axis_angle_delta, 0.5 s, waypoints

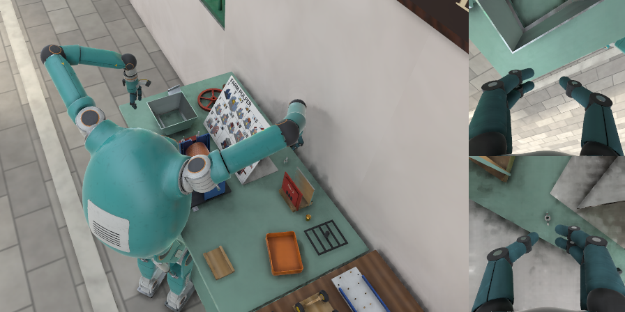R 553 -383 125, 0 0 -100, -2 100 0, 25, tips 0 -22 145, 12 21 146, -12 21 146. L 402 341 169, 0 0 -100, -90 -43 0, 39, tips 0 29 145, 12 -28 147, -12 -28 147. Base. Camera -703 -708 1581, 57 27 -77, 47 -88 4

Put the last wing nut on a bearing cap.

right position: -0.1 0.3 -11.1; rotation: 0.04 -0.29 0.96 1.0; gripper: 2.6; thumb: 0.0 0.0 0.0; index: 0.0 0.0 0.0; middle: 0.0 0.0 0.0
left gripper: 4.0; thumb: 0.0 0.0 0.0; index: 0.0 -0.1 0.0; middle: 0.0 0.0 0.0
base: 0.0 0.0 0.0
